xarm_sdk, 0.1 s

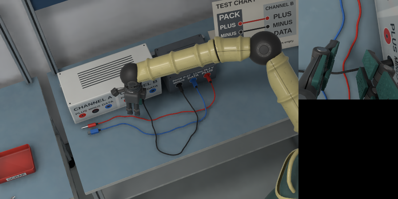R 827 45 115, 3 3 -100, 60 -80 0, 40. Camera -40 609 1850, 42 -31 -85, -68 -73 -7
arm.set_servo_cartesian([827.2, 45.0, 114.6, -179.7, -2.6, 36.5])
arm.set_gripper_position(302)

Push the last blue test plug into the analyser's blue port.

arm.set_servo_cartesian([856.4, 100.6, 109.3, -179.9, -3.1, 47.0])
